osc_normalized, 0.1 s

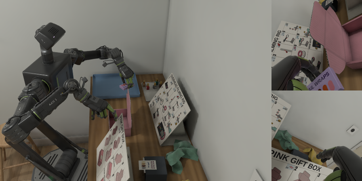R 452 -298 332, 21 0 -98, 98 0 21, 96, tips 15 -12 123, 23 106 124, 6 106 125, -10 40 66, -21 39 60. L 441 217 203, 12 14 -98, -76 64 0, 45, tips 15 -17 124, 24 -77 125, 6 -76 125, -10 -42 56, -22 -42 51. Base. Camera 784 -1213 1142, -16 81 -56, 98 21 3

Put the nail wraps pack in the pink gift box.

[0.000, 0.000, 0.000, 0.000, 0.000, 0.000, -1.00, 0.000, 0.000, 0.000, 0.000, 0.000, 0.000, 0.000, 0.000, 0.000, 0.000, 0.000, 0.000, 0.000, 0.000, 0.000, -0.079, -0.122, 0.006, 0.000, -0.002, -0.128, 0.38, 0.000, 0.000, 0.000, 0.000, 0.000, 0.000, 0.000, 0.000, 0.000, 0.000, 0.000, 0.000, 0.000, 0.000, 0.000, 0.000, 0.000, 0.000]
